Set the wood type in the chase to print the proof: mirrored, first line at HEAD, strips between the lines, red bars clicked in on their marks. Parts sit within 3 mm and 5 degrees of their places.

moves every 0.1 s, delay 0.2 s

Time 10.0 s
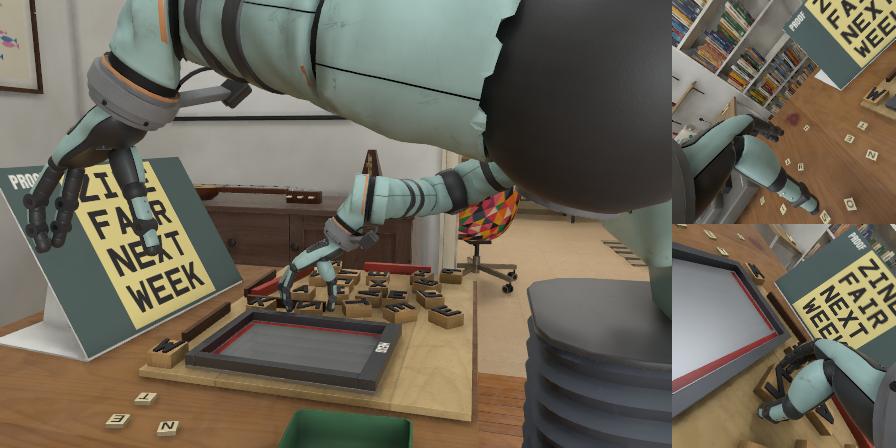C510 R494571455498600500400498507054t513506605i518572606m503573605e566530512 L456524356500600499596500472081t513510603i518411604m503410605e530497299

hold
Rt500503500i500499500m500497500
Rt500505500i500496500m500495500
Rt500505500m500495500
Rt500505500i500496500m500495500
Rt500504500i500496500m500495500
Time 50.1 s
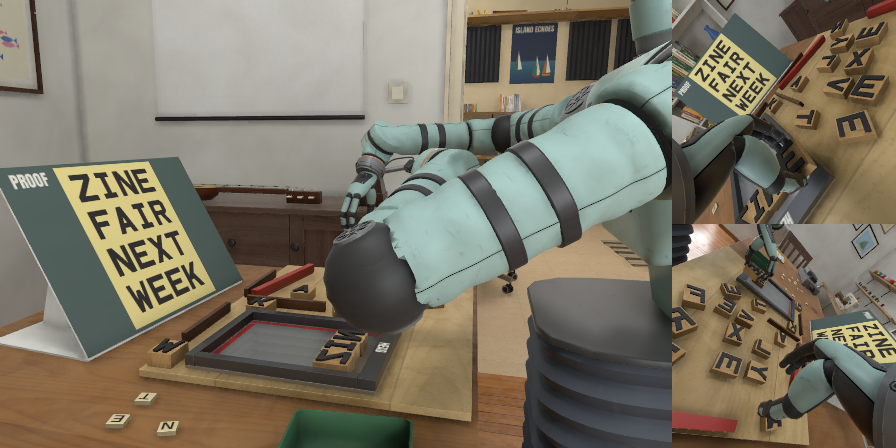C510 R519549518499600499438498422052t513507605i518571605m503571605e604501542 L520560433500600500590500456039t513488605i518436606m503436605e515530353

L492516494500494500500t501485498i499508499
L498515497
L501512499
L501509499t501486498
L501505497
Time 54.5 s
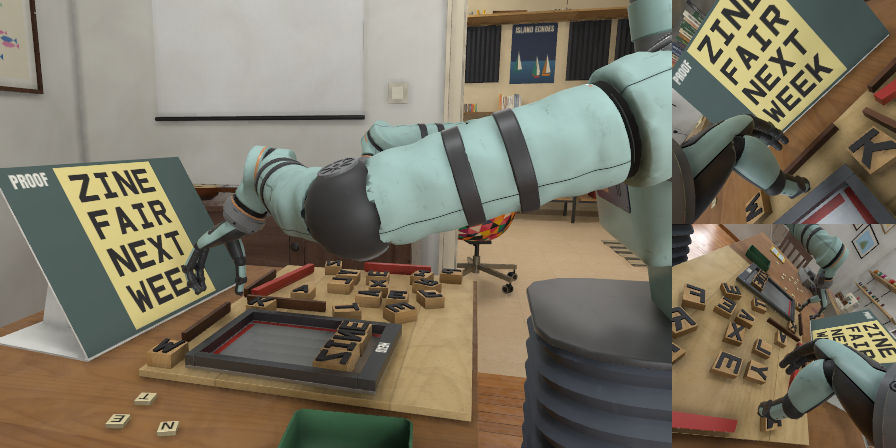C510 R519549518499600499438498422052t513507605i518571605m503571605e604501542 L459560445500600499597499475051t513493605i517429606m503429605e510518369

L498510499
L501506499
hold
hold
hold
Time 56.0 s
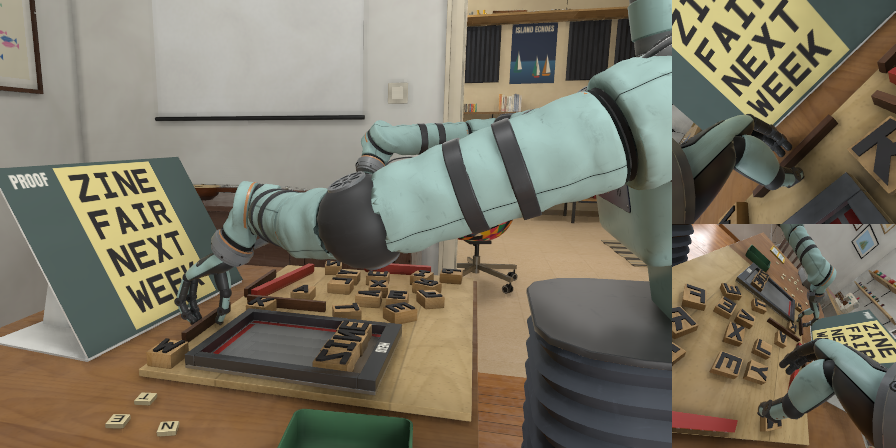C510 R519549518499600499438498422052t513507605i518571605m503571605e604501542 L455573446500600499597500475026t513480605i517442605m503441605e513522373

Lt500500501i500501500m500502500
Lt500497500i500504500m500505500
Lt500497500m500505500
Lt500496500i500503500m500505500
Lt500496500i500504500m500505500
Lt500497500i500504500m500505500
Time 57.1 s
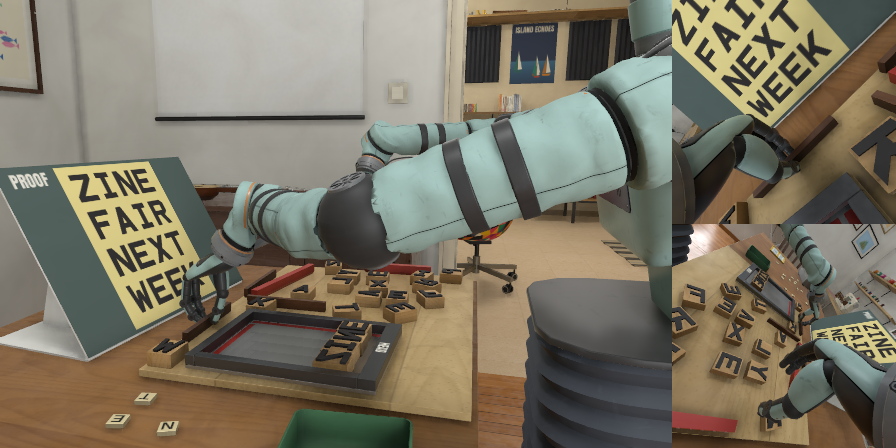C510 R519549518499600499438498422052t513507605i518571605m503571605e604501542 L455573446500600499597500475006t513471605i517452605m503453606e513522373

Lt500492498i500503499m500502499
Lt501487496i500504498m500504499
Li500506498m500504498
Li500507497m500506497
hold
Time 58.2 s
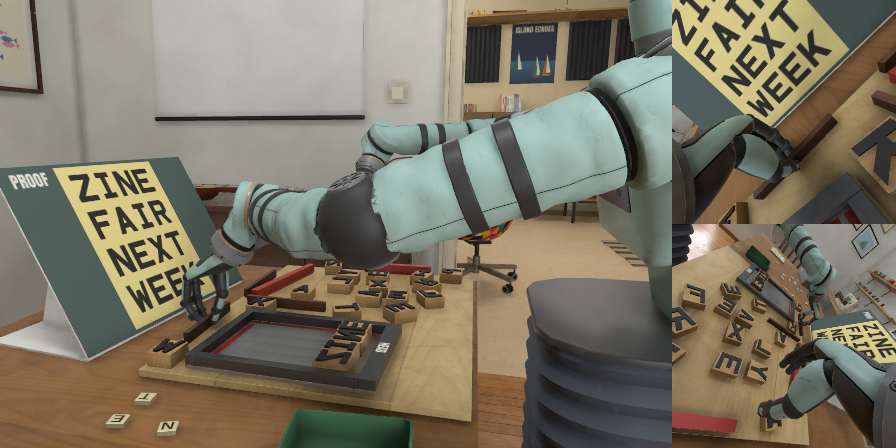C510 R519549518499600499438498422052t513507605i518571605m503571605e604501542 L455573446500600499597500475003t513469604i518453605m504453605e513522373

L508471495500501500500
L520479489e495497480
L531490482500502500500
R501498498 L536497478
L537500477500501499500
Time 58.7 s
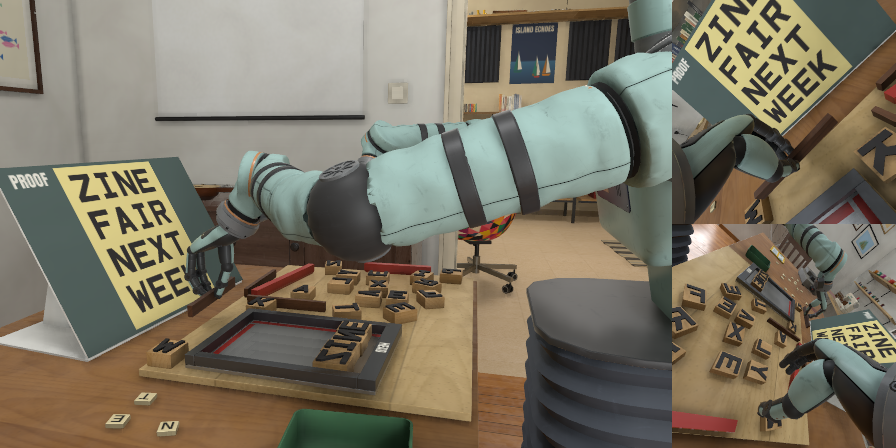C510 R519549518499600499438498422052t513507605i518571605m503571605e604501542 L459561443499600499597501475003t513469604i518453605m504453605e510519367

L538500476500502499500
L538500475e503505472
L537500475499501499500
L536500476
L534499478499501499500
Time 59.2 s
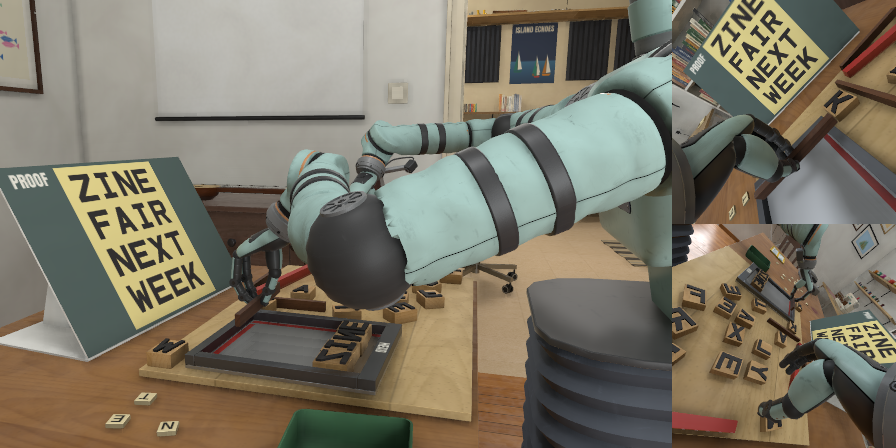C510 R519549518499600499438498422052t513507605i518571605m503571605e604501542 L479561431498600500596502471003t513469604i518454605m504453605e512524349

L530501480500502499500
L523507485
L517513490
L509516495
L504516498499501499500
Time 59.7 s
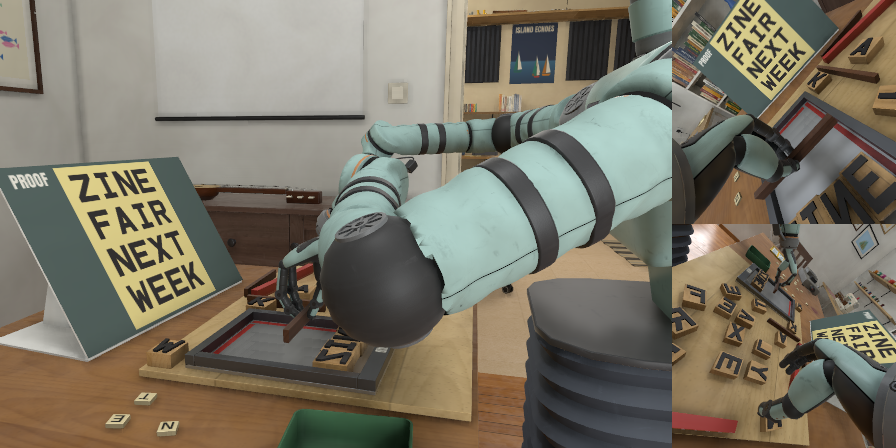C510 R519549518499600499438498422052t513507605i518571605m503571605e604501542 L496562420498600500595502469003t513469604i518454605m504454605e515527337

L502512499
L501508499
L500504498
L499501497
L500500496
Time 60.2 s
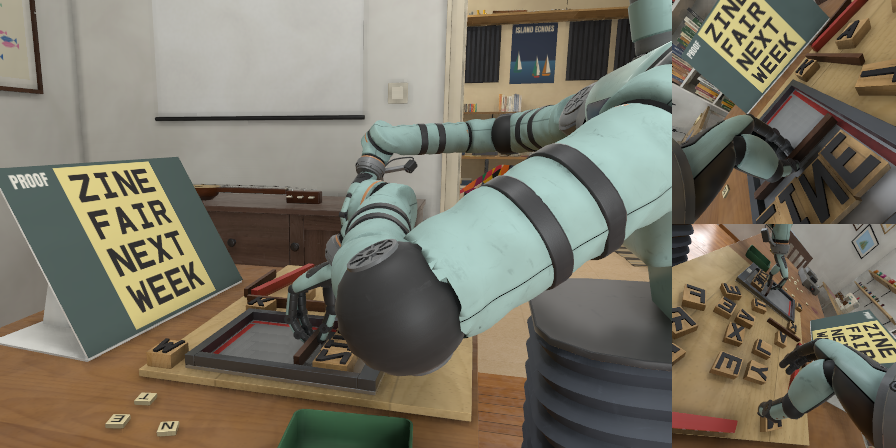C510 R519549518499600499438498422052t513507605i518571605m503571605e604501542 L498570419499600499595500468003t513469604i518454605m504454605e517531336

L500499497
L500499498
hold
hold
L501498499
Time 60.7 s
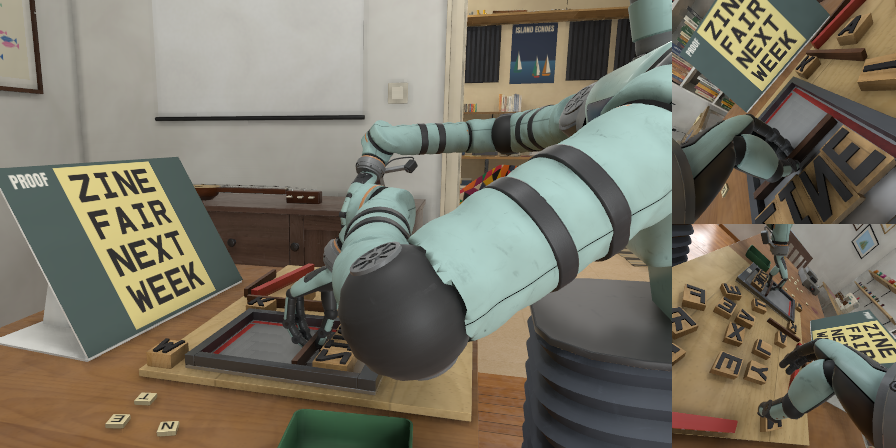C510 R519549518499600499438498422052t513507605i518571605m503571605e604501542 L498571418499600499595500468003t513469604i518454605m504454605e518531335

hold
Lt502489496i499506498m500506497
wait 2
L501500499
hold
L500499498
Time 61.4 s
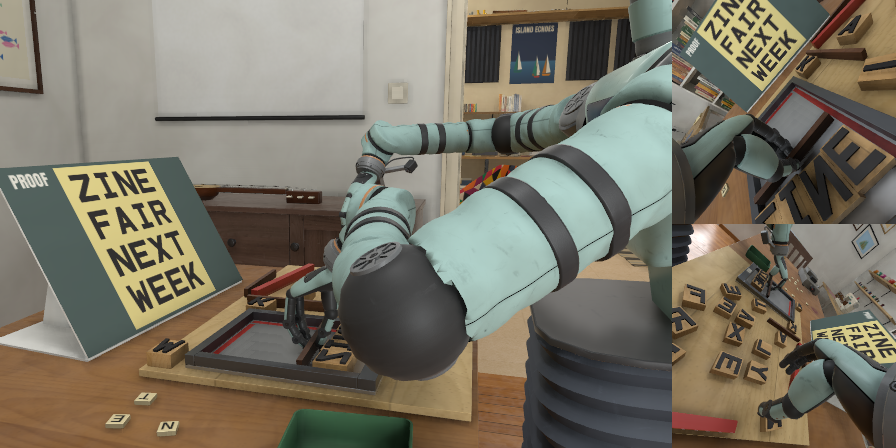C510 R519549518499600499438498422052t513507605i518571605m503571605e604501542 L498571418499600499595500468003t514469604i518453605m504454605e518531335

hold
hold
L501500499t500492498i499506498m500503499
Lt500497499i500502499m500501499
Lt500501500i500499500m500499500
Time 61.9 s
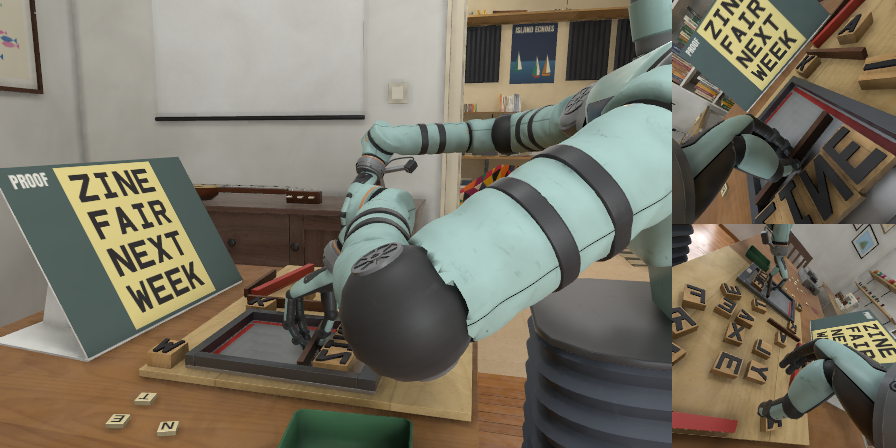C510 R519549518499600499438498422052t513507605i518571605m503571605e604501542 L497571418499600499595500468003t515469604i518453605m504454605e518531335

Lt500501500i500498500m500498500
Lt500502500i500498500m500498500
Lt500502500i500497500m500497500
Lt500502500
Lt500502500
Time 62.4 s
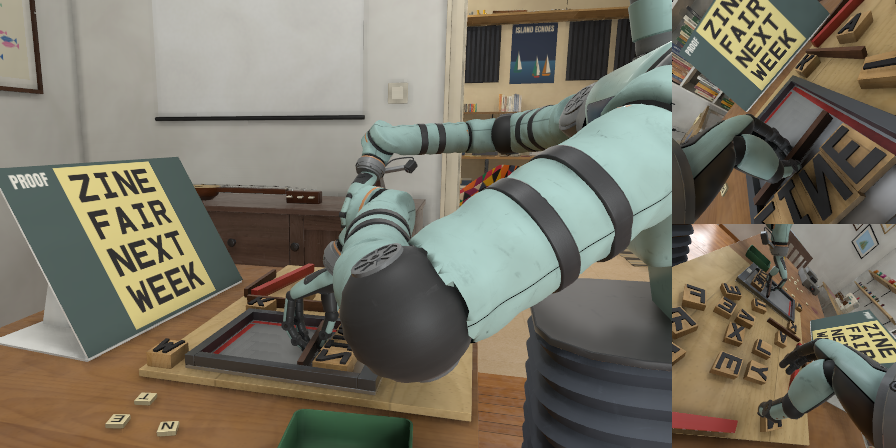C510 R519549518499600499438498422052t513507605i518571605m503571605e604501542 L498572418499600499595500468007t515471605i518451605m504453605e518531335

Lm500499500
Lm500499500
Lm500498500
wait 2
L501492499
L500485499
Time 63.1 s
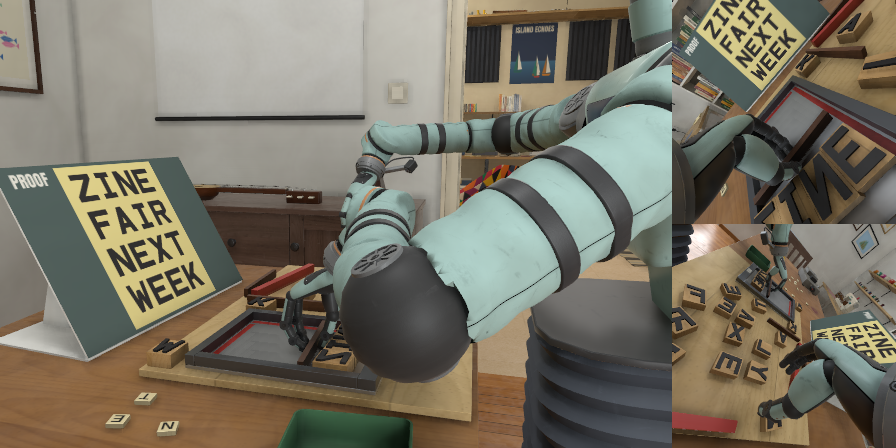C510 R519549518499600499438498422052t513507605i518571605m503571605e604501542 L498572418499600499595500468012t514473604i518449605m504449605e518531335

L500484499t499500500
L501486499
L501491499i500499500
Lt499500500
hold
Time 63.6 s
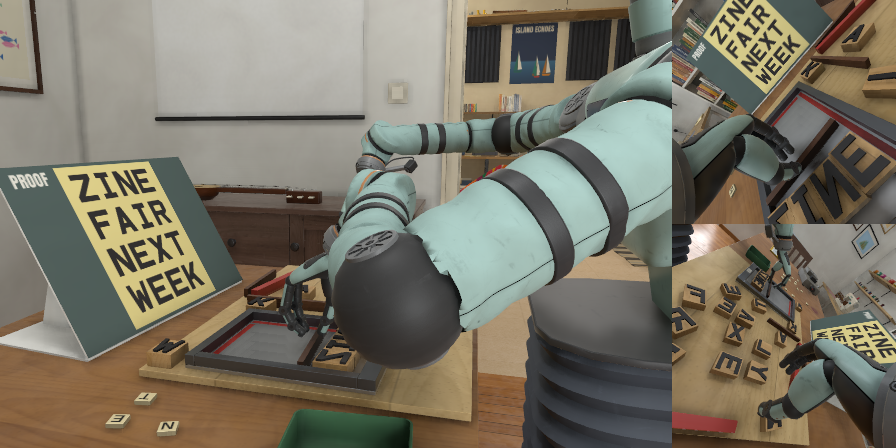C510 R519549518499600499438498422052t513507605i518571605m503571605e604501542 L498566418499600499595500468013t514474604i518449605m504448605e516529335

hold
L505497499499499494500t500506500i500494500m500494500
L509496499497498489500t500511500i500489500m500488500
L510496498495498486500t500516500i500484500m500483500
L510497497495498486500t500518500i500482500m500482500
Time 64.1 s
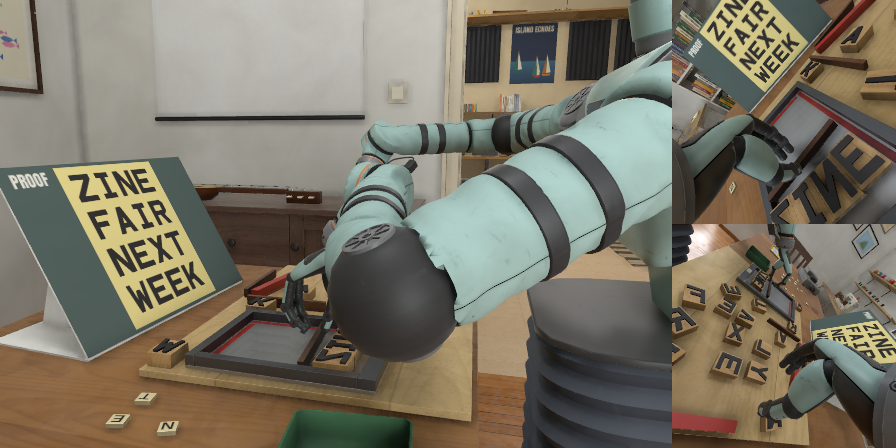C510 R519549518499600499438498422052t513507605i518571605m503571605e604501542 L499565418506600497595494469018t513476604i518445605m504446605e516528336

L508501498497498488500t500519500i500482500m500482500
L505507499498499491500t500515500i500486500m500486500
L502509499498500495500
L501508499
L501504499
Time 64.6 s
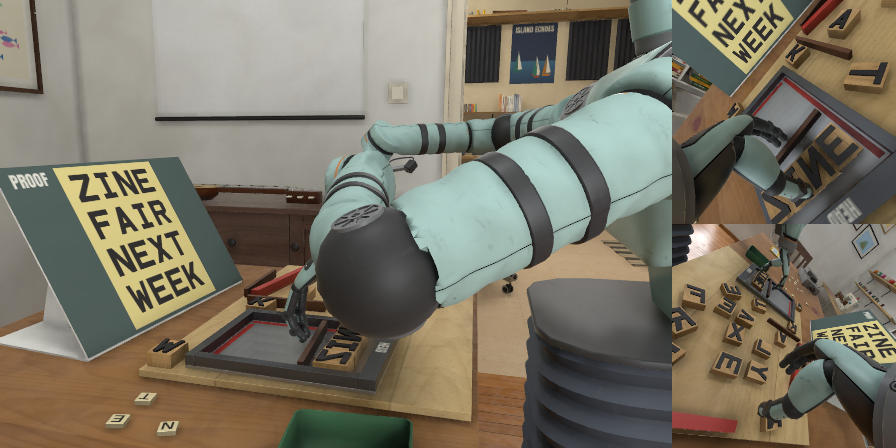C510 R519549518499600499438498422052t513507605i518571605m503571605e604501542 L504567417527596491592472473067t513500605i518420606m504421605e514525339

hold
hold
hold
L503499498
L505498497
L506498497
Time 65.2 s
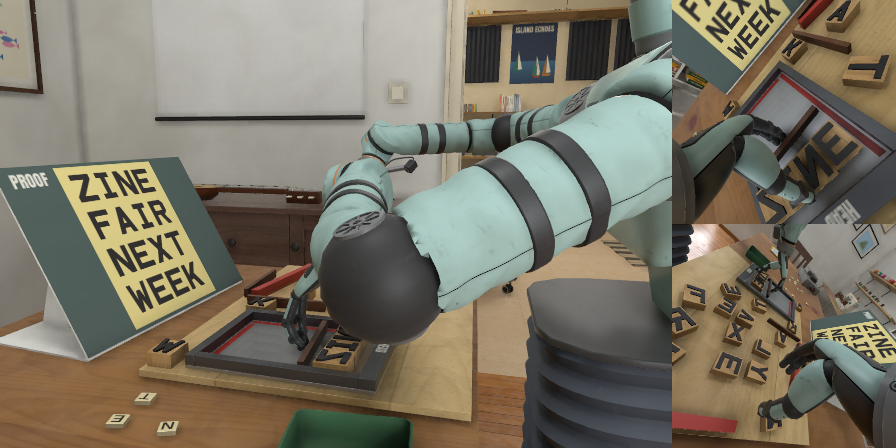C510 R519549518499600499438498422052t513507605i518571605m503571605e604501542 L504569417527596490592471473072t513503605i518419606m504419605e514526339

L506499498
L505499498
L505499497
L505499497
L505499498
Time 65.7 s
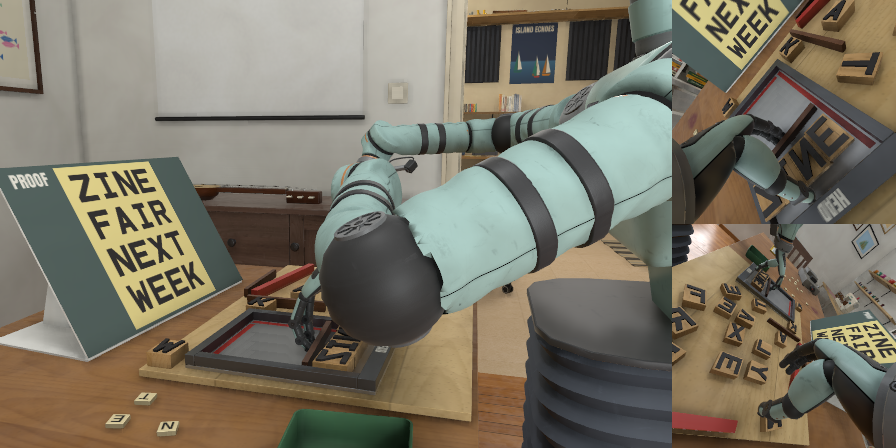C510 R519549518499600499438498422052t513507605i518571605m503571605e604501542 L506569416527596490592471473072t513503605i518419606m504419605e514526338

L505498498
L505498498
L505498498
L505499498
L505499498
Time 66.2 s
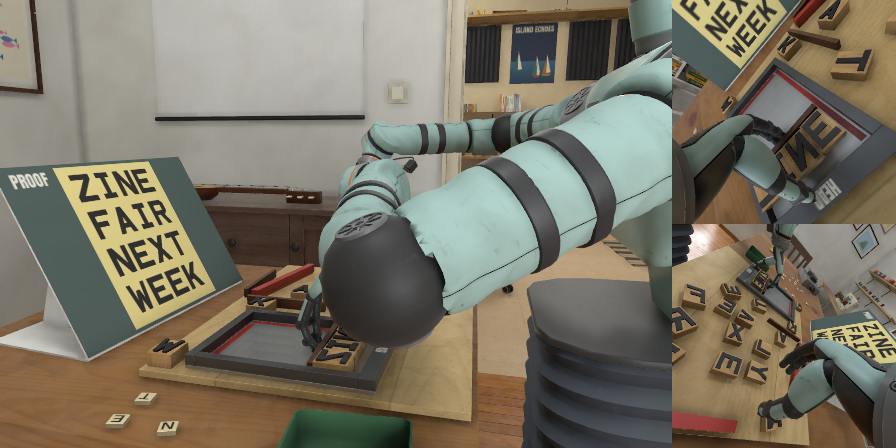C510 R519549518499600499438498422052t513507605i518571605m503571605e604501542 L509569415527596490592471473072t513503605i518419606m504419605e515526337

L505499498
L505499498
L505498497
L506498497
L506499498
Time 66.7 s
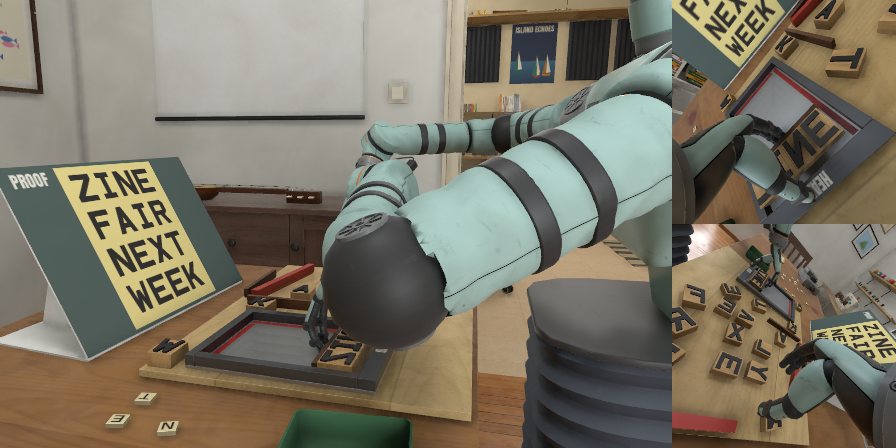C510 R519549518499600499438498422052t513507605i518571605m503571605e604501542 L511569414527596490592471473072t513503605i518418605m504418605e515526337

L505499498
L505498498
L506499498
L506499498
L504499498
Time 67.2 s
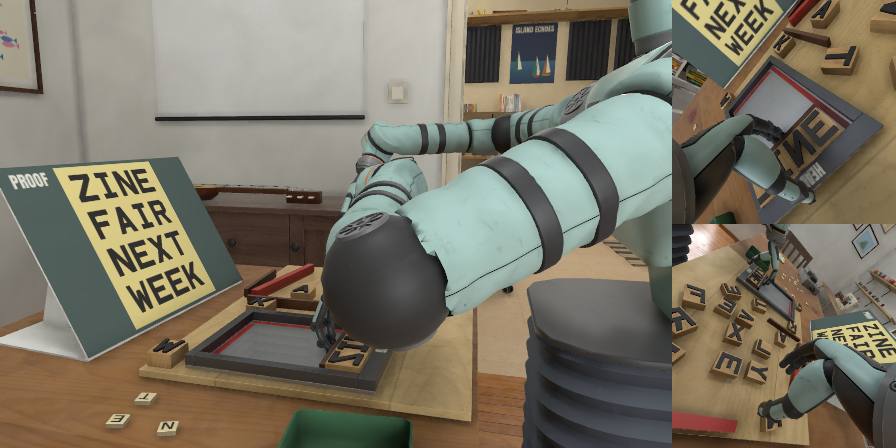C510 R519549518499600499438498422052t513507605i518571605m503571605e604501542 L514569414527596490592471473073t513503605i518418605m504418605e515526336

L501498499500500500500
L501499499i500504501m500504501
hold
Li499504501m500504501
Li499505500
Lm500505500
hold
L501494499i500505501
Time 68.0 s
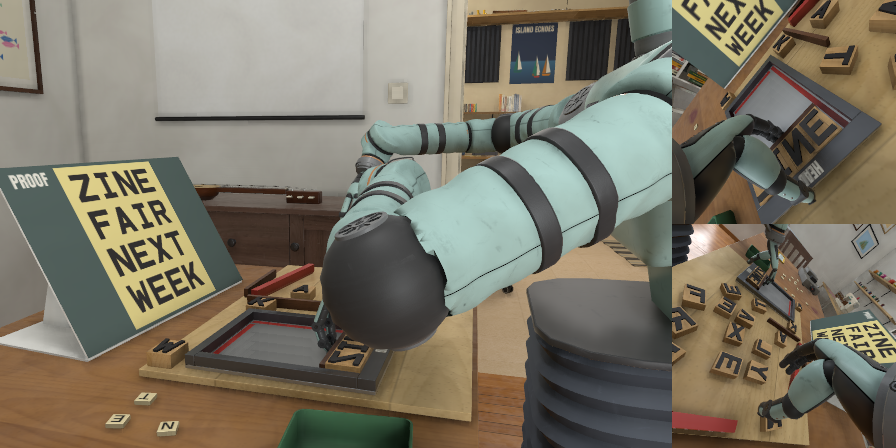C510 R519549518499600499438498422052t513507605i518571605m503571605e604501542 L514569413527596490592472473073t513503605i518417605m504417605e515526336

L500485499501500499500
L503479504501504500500m499505500
L508477512501510502500
L514482521501514504500
L519492528502516504500i500501500m500499500
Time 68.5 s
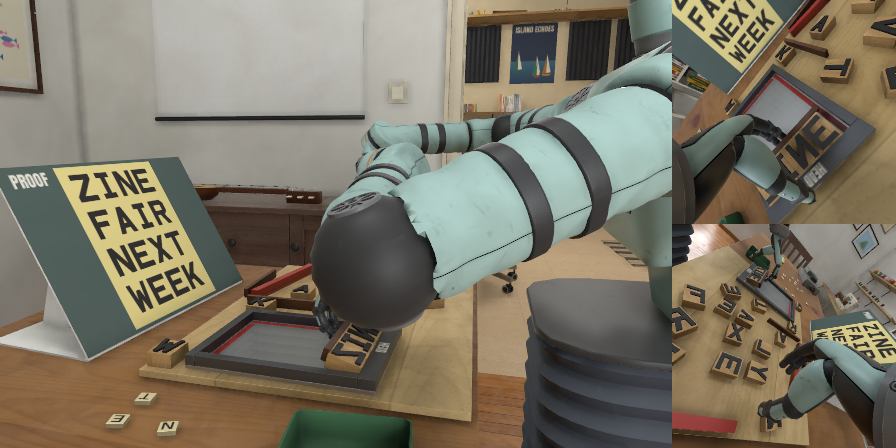C510 R519549518499600499438498422052t513507605i518571605m503571605e604501542 L515563415526596490591472469070t513503605i518420605m503420605e513523337

L521497532503517504500i500497500m501497500e502514529
L521498533503518504500m501496500
L521498532503518503500
L521498531504517503500
L521499531504517504500
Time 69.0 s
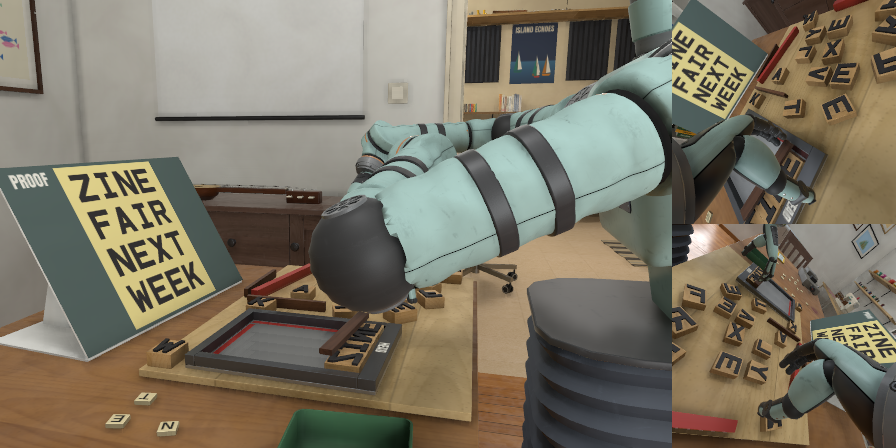C510 R519549518499600499438498422052t513507605i518571605m503571605e604501542 L525560432514598487578481440071t513503605i518419606m504419605e512525352

L520499531504518504500
L520498531505518503500
L520497531505517502500e510511523
L521498531505517502500
L521499531505518502500
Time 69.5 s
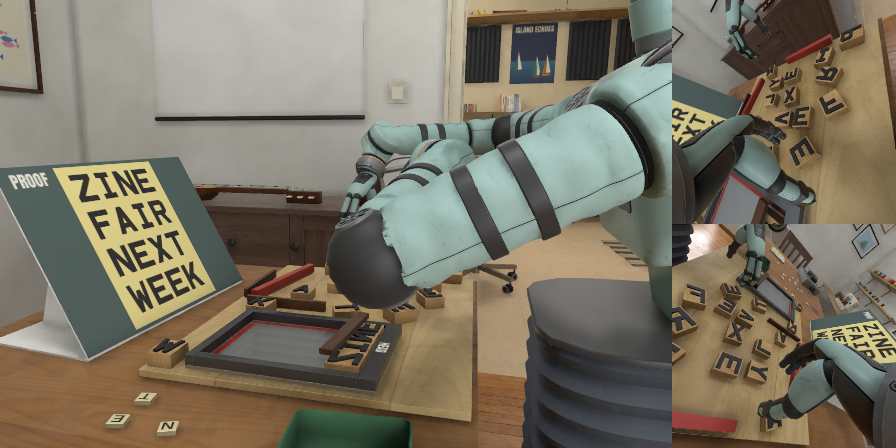C510 R519549518499600499438498422052t513507605i518571605m503571605e604501542 L535560450504599490554490416072t513503605i518419606m504418605e515529367

L520498530505517501500
L518498528505515501500
L515502523505513501500
L512508516504509500500
L507511508502504500500
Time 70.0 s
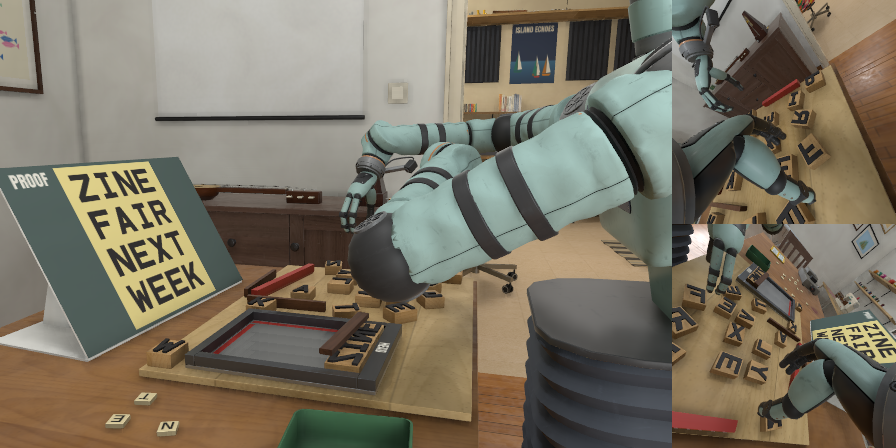C510 R519549518499600499438498422052t513507605i518571605m503571605e604501542 L546560467499600497525498403072t513503605i518419606m504418605e520532379

L503511502
L501507500
L500503499
hold
hold
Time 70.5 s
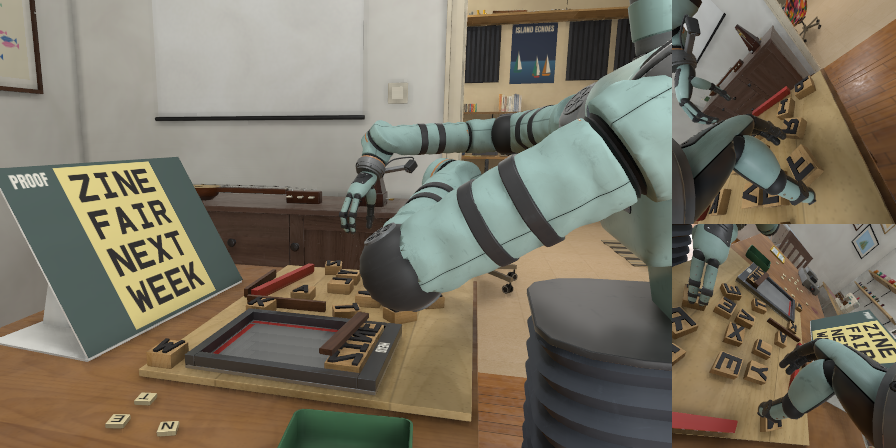C510 R519549518499600499438498422052t513507605i518571605m503571605e603501542 L548565471499600500519500402072t513503605i518419606m504418605e523535382

L501499499i500499500m500501500
L500503499t500494500i500505500m500506500
L499506500t500490500i500510500m500511500
L500508500t500497500i500501500m500501500
L500508499i500499500m500501500
L500508499t500497500i500502500m500503500
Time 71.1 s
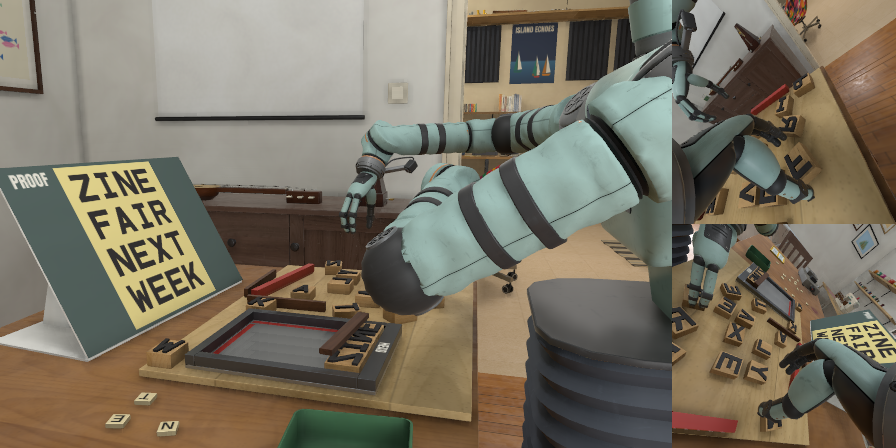C510 R519549518499600499438498422052t513507605i518571605m503571605e604501542 L548567471499600500520500402062t513498605i518423606m504423605e524536381

L501507499t500496500i500502500
L501504499t500497500i500502500
Lt500497500i500503500
L501498499500501500500i500502500
Li500502500
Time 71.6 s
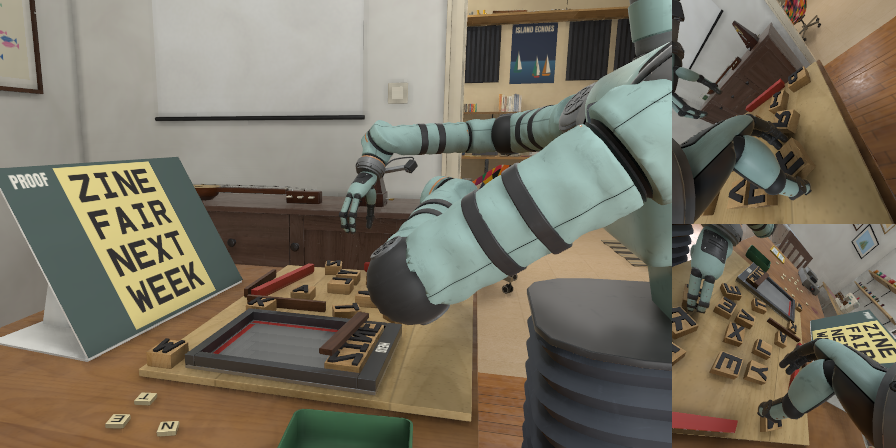C510 R519549518499600499438498422052t513507605i518571605m503571605e604501542 L548572472499600500520500402055t513494605i518425606m504428605e525539380

Lt500501500i500498500m500501500
Lt500496500i500501500m500502500
Li500502500m500505500
Li500509500m500505500
Lt500496500i500509500m500505500
Lt500496500i500503500m500504500
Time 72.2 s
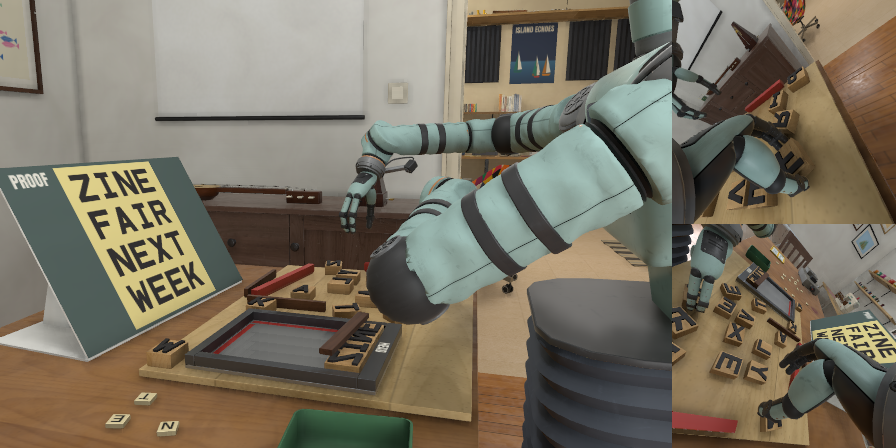C510 R519549518499600499438498422052t513507605i518571605m503571605e604501542 L548572472499600500519500402048t513490605i517428606m504432605e525538380

Li500503500
Li500504499m500501499
Lt500491499i500508499m500503499
Lt500486498i500510498m500504499
hold
Lt501485497i500510498m500506499
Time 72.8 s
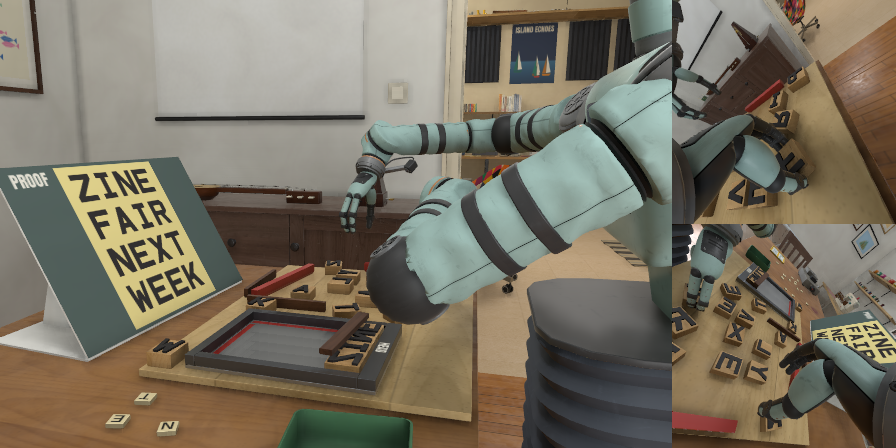C510 R519549518499600499438498422052t513507605i518571605m503571605e604501542 L548572472499600500519500402041t513488605i518435606m504435605e525538380

hold
hold
L500490499
L500481499501499500500
L498474496500495500500
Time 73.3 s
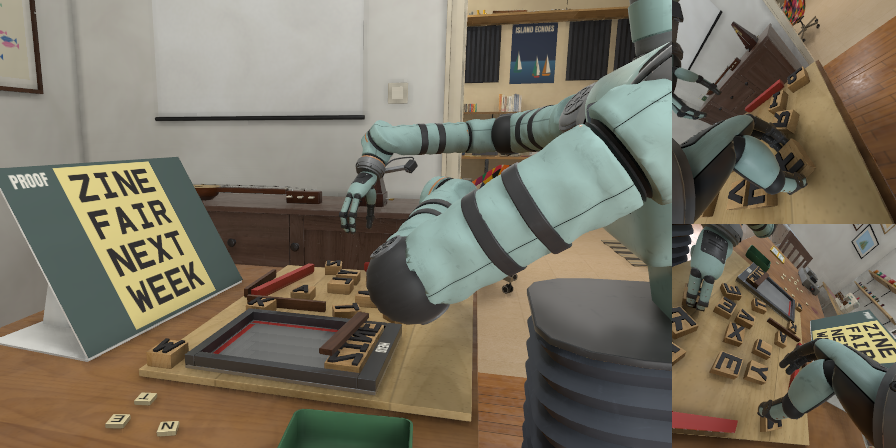C510 R519549518499600499438498422052t513507605i518571605m503571605e604501542 L548572472499600500519500402039t513488604i518436605m504436605e525538380

L493471491500490500500
L484479481500487500500
L476490471500485500500
L473496465500485500500
L471498463500485500500
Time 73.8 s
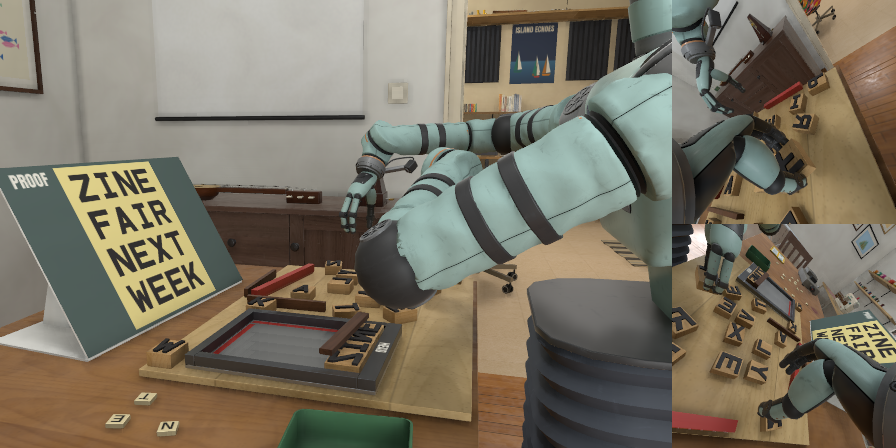C510 R519549518499600499438498422052t513507605i518571605m503571605e603501542 L544560467499600500532500405039t513488604i518436605m504436605e521534379

L471499464499484500500
L471499465499484500500t502486498
L471499464499485500500
L471499463499484501500
L470500463499484501500
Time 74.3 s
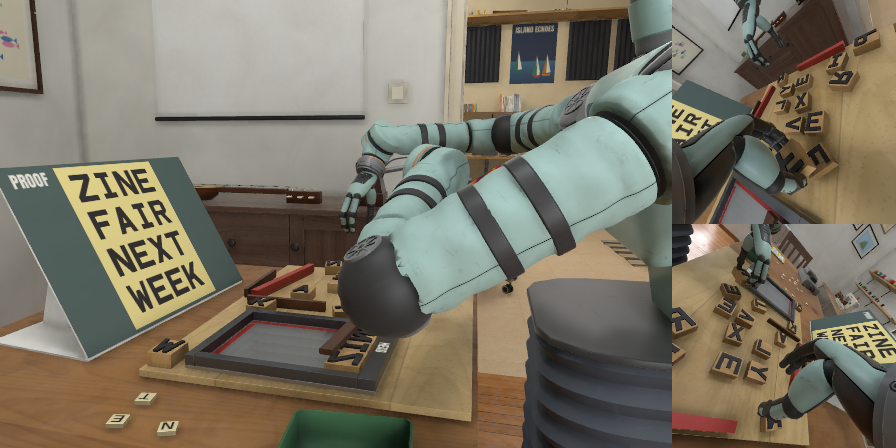C510 R519549518499600499438498422052t513507605i518571605m503571605e604501542 L528559448500600500558501419039t513488604i518436605m504436605e517535361

L469499463500485500500
L470499464500485500500
L471500465499484500500
L472499466499484500500
L473499467500485501500
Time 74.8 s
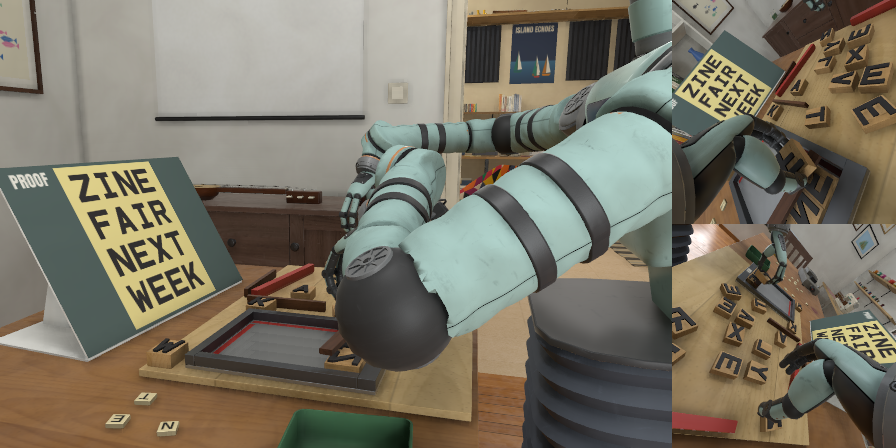C510 R519549518499600499438498422052t513507605i518571605m503571605e604501542 L511559429500600500579501439039t513488604i518436605m504436605e517533342

L474499468500486501500
L477500470499487500500
L482505476499488500500
L488512483500490501500
L494515491500494501500
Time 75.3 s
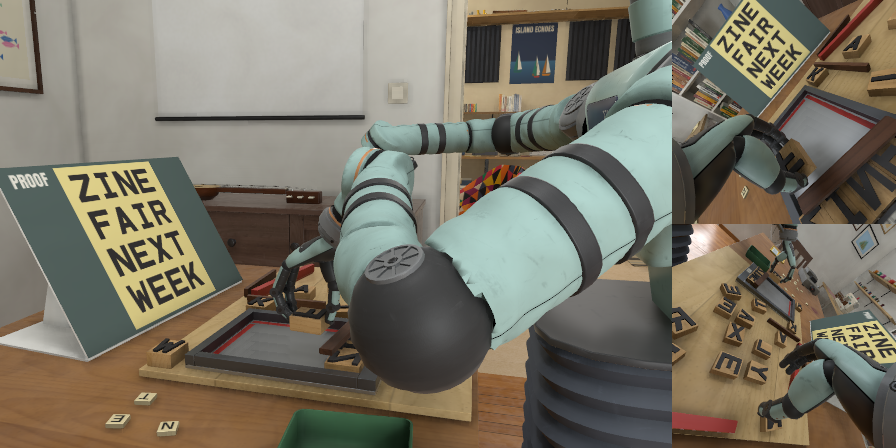C510 R519549518499600499438498422052t513507605i518571605m503571605e604501542 L496560411500600500593500464039t513488604i518436605m504436605e519530328

L499516497
L501514500
L501510499
L500505498
L500501498
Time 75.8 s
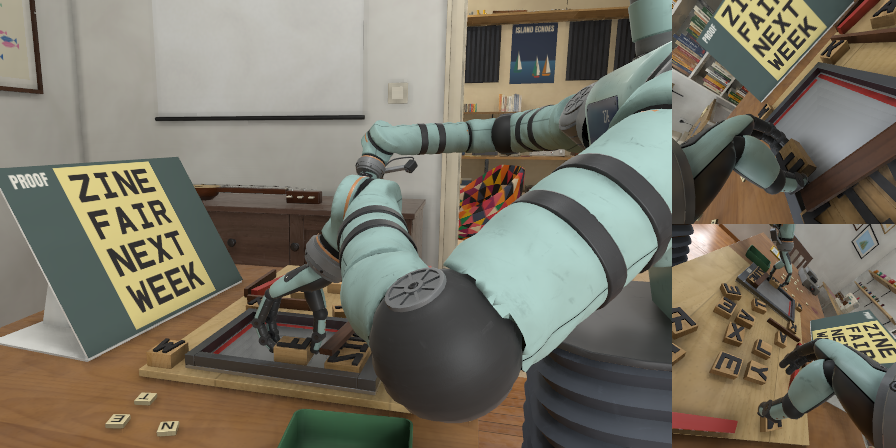C510 R519549518499600499438498422052t513507605i518571605m503571605e604501542 L492568407499600499596500473039t513488604i518436605m504436605e523533326

L500500497
L500499497
hold
hold
hold
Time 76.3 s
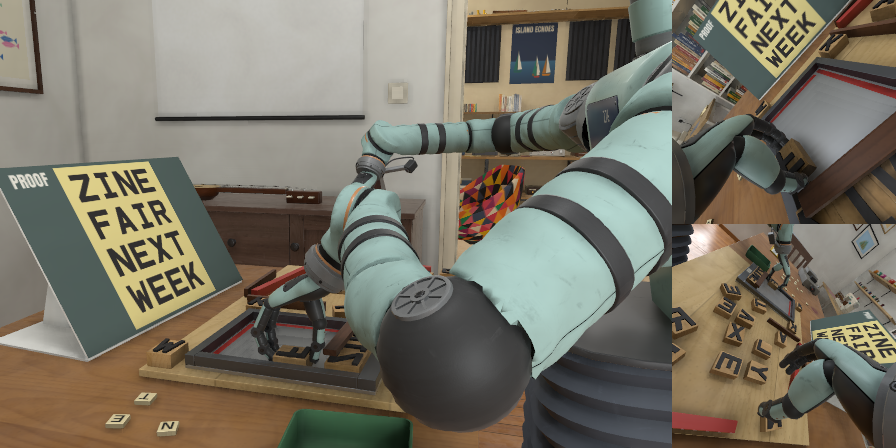C510 R519549518499600499438498422052t513507605i518571605m503571605e604501542 L492570406499600499596501473039t514488604i518436605m504436605e523534325

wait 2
L498498500
L495498501
L494498502
L493498501
L494499500
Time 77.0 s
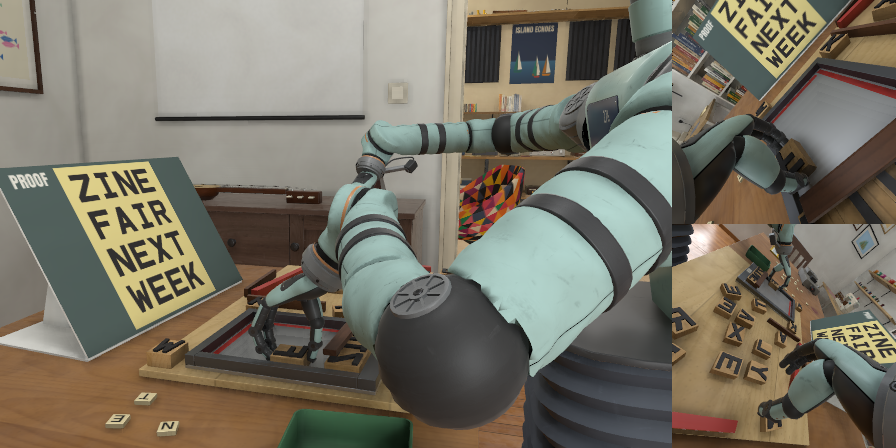C510 R519549518499600499438498422052t513507605i518571605m503571605e604501542 L491570406499600499596500473039t514488604i518436605m504436605e523534325

L496499500
L498499500
L499499499
hold
hold
